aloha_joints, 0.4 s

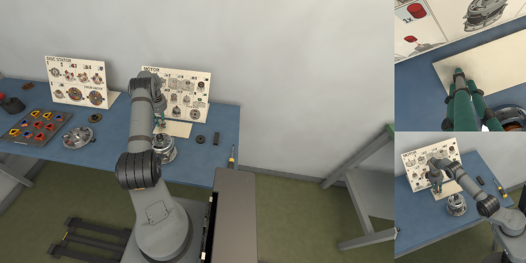R joints 51 23 70 56 -17 63 -23, 300 -595 23, 0 -1 -100, -92 -38 1, 28. Torso joints 855. Base. Camera -46 92 816, 12 -64 -76, -98 -18 0
[0.882, 0.398, 1.227, 0.970, -0.305, 1.096, -0.396, 0.22, 0.855, 0.000, 0.000, 0.000]

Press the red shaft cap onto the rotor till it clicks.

[0.883, 0.397, 1.228, 0.968, -0.305, 1.097, -0.395, 0.00, 0.855, 0.000, 0.000, 0.000]
